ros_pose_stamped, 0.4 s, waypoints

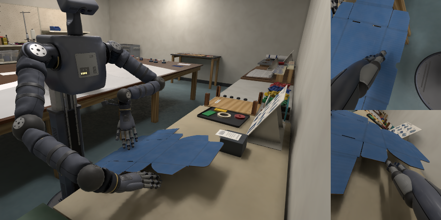R 610 -245 798, 9 25 -96, 31 91 27, 30, tips 55 104 75, 27 143 97, 4 154 102, -17 142 101, -40 121 88. L 284 60 818, -27 22 -94, -72 60 35, 29, tips 55 -104 75, 26 -141 101, 5 -154 101, -18 -145 98, -40 -123 85. Base. Camera 1001 -723 1347, -48 81 -34, 86 52 3
right_pose: {position: {x: 0.6104, y: -0.2455, z: 0.7980}, orientation: {x: 0.164, y: 0.977, z: 0.132, w: 0.025}}
right_gripper: {position: 0.0297}
right_thumb: {thumb_x: 0.0555, thumb_y: 0.1037, thumb_z: 0.0749}
right_index: {index_x: 0.0271, index_y: 0.1432, index_z: 0.0971}
right_middle: {middle_x: 0.0043, middle_y: 0.1536, middle_z: 0.1021}
right_ring: {ring_x: -0.0172, ring_y: 0.1419, ring_z: 0.1014}
right_little: {little_x: -0.0397, little_y: 0.1210, little_z: 0.0878}
left_pose: {position: {x: 0.2843, y: 0.0602, z: 0.8176}, orientation: {x: 0.419, y: -0.890, z: -0.162, w: 0.076}}
left_gripper: {position: 0.0288}
left_thumb: {thumb_x: 0.0553, thumb_y: -0.1037, thumb_z: 0.0747}
left_index: {index_x: 0.0261, index_y: -0.1407, index_z: 0.1006}
left_middle: {middle_x: 0.0049, middle_y: -0.1545, middle_z: 0.1008}
left_ring: {ring_x: -0.0175, ring_y: -0.1452, ring_z: 0.0977}
left_little: {little_x: -0.0398, little_y: -0.1226, little_z: 0.0849}
base: {forward: 0.0000, left: 0.0000, turn_left: 0.000}

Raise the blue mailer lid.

right_pose: {position: {x: 0.6253, y: -0.2037, z: 0.7857}, orientation: {x: 0.169, y: 0.977, z: 0.129, w: 0.023}}
right_gripper: {position: 0.0283}
right_thumb: {thumb_x: 0.0549, thumb_y: 0.1040, thumb_z: 0.0742}
right_index: {index_x: 0.0263, index_y: 0.1431, index_z: 0.0973}
right_middle: {middle_x: 0.0043, middle_y: 0.1527, middle_z: 0.1018}
right_ring: {ring_x: -0.0175, ring_y: 0.1449, ring_z: 0.0975}
right_little: {little_x: -0.0393, little_y: 0.1224, little_z: 0.0854}
left_pose: {position: {x: 0.2850, y: 0.0604, z: 0.8170}, orientation: {x: 0.420, y: -0.889, z: -0.166, w: 0.078}}
left_gripper: {position: 0.0275}
left_thumb: {thumb_x: 0.0551, thumb_y: -0.1038, thumb_z: 0.0747}
left_index: {index_x: 0.0264, index_y: -0.1433, index_z: 0.0969}
left_middle: {middle_x: 0.0038, middle_y: -0.1524, middle_z: 0.1028}
left_ring: {ring_x: -0.0175, ring_y: -0.1456, ring_z: 0.0973}
base: {forward: 0.0000, left: 0.0000, turn_left: -0.001}
